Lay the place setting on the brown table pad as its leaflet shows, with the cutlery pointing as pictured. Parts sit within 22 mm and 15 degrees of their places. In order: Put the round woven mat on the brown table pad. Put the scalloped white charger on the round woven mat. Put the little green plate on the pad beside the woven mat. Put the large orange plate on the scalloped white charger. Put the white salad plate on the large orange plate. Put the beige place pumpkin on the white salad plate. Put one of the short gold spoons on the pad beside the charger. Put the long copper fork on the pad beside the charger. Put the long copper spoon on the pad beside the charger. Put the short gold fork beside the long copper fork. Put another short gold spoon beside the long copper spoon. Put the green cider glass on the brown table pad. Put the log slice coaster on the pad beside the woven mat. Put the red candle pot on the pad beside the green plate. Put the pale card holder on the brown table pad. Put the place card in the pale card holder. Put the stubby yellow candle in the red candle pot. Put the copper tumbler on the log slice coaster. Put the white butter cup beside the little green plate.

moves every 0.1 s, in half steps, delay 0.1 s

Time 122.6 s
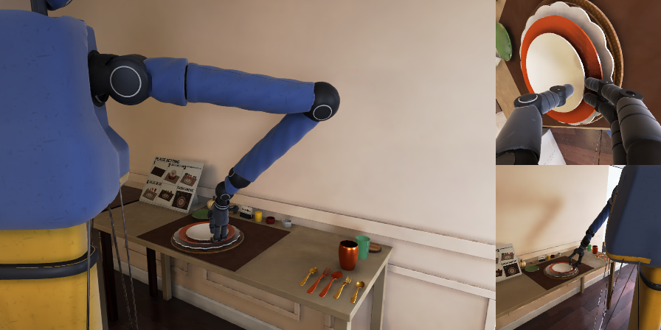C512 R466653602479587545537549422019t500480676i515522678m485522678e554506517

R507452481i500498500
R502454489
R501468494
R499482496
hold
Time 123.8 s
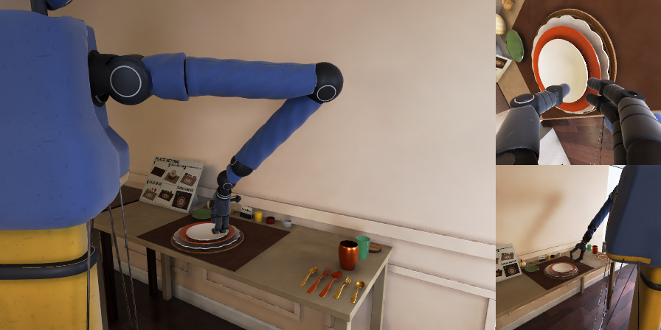C512 R467641603480587545532549419042t500466677i515531678m485531678e554496516

R491496570492534511500t500479500i500522500m500522500
R491496572491534509500
R489494571489534510500
R489494571489534510500e487562534
R489494571491534509500t500499500e484558541
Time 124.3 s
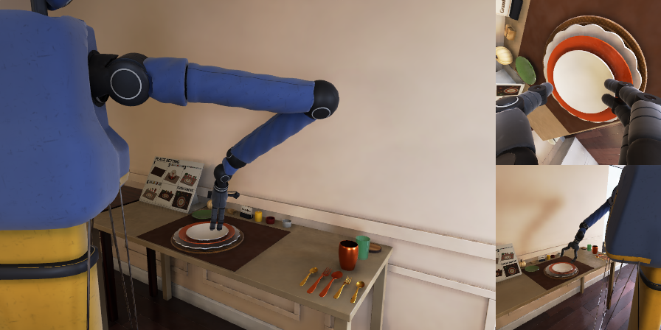C512 R465641622484589543500544410092t500442677i515556678m485557678e552512523

R489496573491534509500i500501500
R489496571491534509500
R489494573491534509500
R489494571491536507500
R489494573491536507500
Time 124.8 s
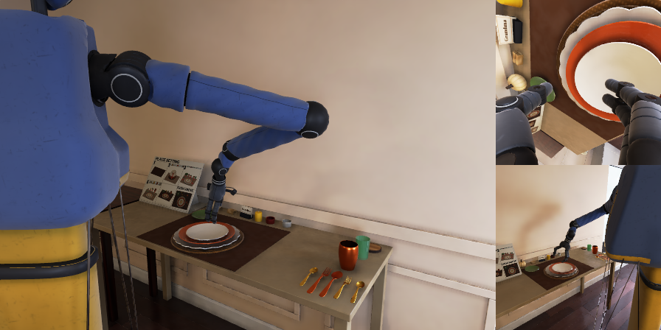C512 R464640641488591540467535412093t500441677i515557678m485557678e547528535

R489496571491534509500
R489494573489534510500
R491494570489534510500
R489494573491534509500
R489496571491534507500
